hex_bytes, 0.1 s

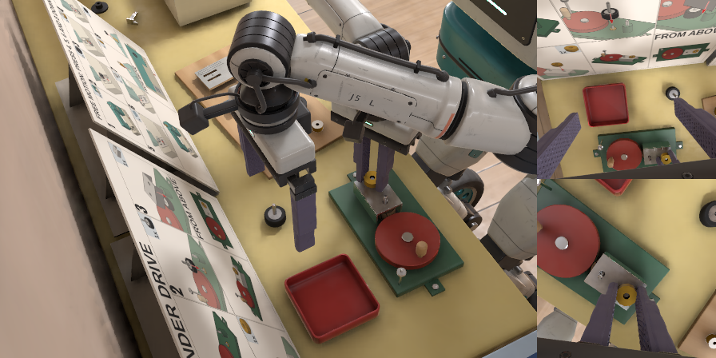R 101 872 675, 0 100 -1, -80 0 60, 25. L -42 712 519, 0 100 0, -45 0 89, 128. Base. Camera 931, -6 79 61, 100 8 0

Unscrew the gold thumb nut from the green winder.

8008008008037FE58AFFE800800800800800800000800800800
